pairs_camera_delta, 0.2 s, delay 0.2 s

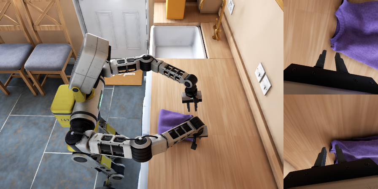R 297 234 1130, 22 45 86, -97 10 20, 29. L 306 89 1250, 20 78 60, -98 10 20, 29. Base. Camera 1998, -4 -64 -77

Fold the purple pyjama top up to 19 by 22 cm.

R: position x=-22 y=-20 z=-68 rotation rx=-0.1 ry=-0.1 rz=+0.1 grip=+9 | L: position x=-19 y=-65 z=-31 rotation rx=+0.2 ry=-0.1 rz=+0.0 grip=+9 | base forward=+0 left=+0 turn_left=+0.0
